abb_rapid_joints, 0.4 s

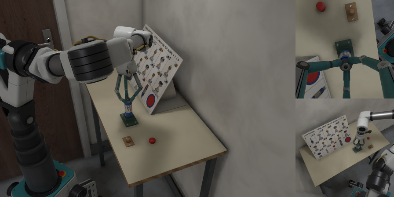R joints 42 124 -44 131 -70 72 94, 266 -416 121, 1 0 -100, -19 98 0, 15, tips 0 -12 198, 15 5 199, -9 11 199. Torso joints 302. Base. Camera -524 -985 875, 68 40 -61, 51 -86 0
MoveAbsJ [41.7,124.3,-43.6,130.6,-70.2,71.9,93.8], vmax, fine, tool0;
g_MoveTo 15.1;
Set_thumb [0.0,-12.1,198.2];
Set_index [14.9,4.7,199.3];
Set_middle [-9.3,10.7,198.6];
Set_torso [301.9];
Set_base [0.0,0.0,0.0];

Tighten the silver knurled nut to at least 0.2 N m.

MoveAbsJ [41.5,124.2,-43.5,130.5,-70.1,72.0,94.0], vmax, fine, tool0;
g_MoveTo 0.0;
Set_thumb [0.0,8.0,191.3];
Set_index [-14.2,-7.5,187.3];
Set_middle [11.5,-6.6,187.6];
Set_base [0.1,0.1,0.0];
